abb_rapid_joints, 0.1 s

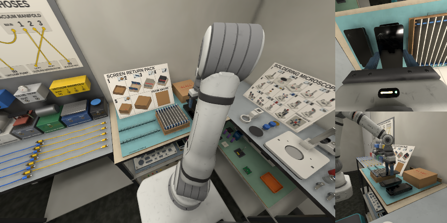R joints 35 14 114 0 52 -33, 425 -261 111, 0 0 -100, 3 100 0, 67. Torso joints 380. Base. Head -23 46. Camera -3 119 612, 64 -27 -72, -39 -92 0
MoveAbsJ [35.5,13.8,113.8,-0.1,52.2,-33.4], vmax, fine, tool0;
g_MoveTo 67.0;
Set_torso [380.0];
Set_base [0.0,0.0,0.0];
Set_head [-22.9,46.4];

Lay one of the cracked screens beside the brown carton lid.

MoveAbsJ [35.0,15.0,110.7,-0.1,54.0,-25.0], vmax, fine, tool0;
g_MoveTo 61.2;
